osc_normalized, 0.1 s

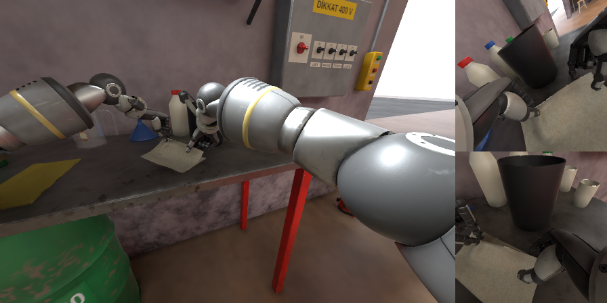R 778 320 939, -20 58 -79, 97 -1 -25, 25, tips 13 13 105, 13 65 105, 5 36 62, -8 33 55, -18 32 50. L 779 431 958, 13 -15 -98, -99 5 -14, 0, tips 12 -33 105, 14 -44 106, 5 -38 53, -8 -36 47, -18 -35 43. Head 24 24. Camera 408 38 1128, 84 37 -41, 41 -91 0

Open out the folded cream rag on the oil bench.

[-0.008, -0.001, -0.010, -0.003, 0.047, 0.002, 0.38, 0.000, 0.000, 0.000, 0.000, 0.000, 0.000, 0.000, 0.000, 0.000, 0.000, 0.000, 0.000, 0.000, 0.000, 0.000, 0.000, 0.000, 0.000, 0.000, 0.000, 0.000, 1.00, 0.000, 0.000, 0.000, 0.000, 0.000, 0.000, 0.000, 0.000, 0.000, 0.000, 0.000, 0.000, 0.000, 0.000, 0.000, 0.000, 0.000]
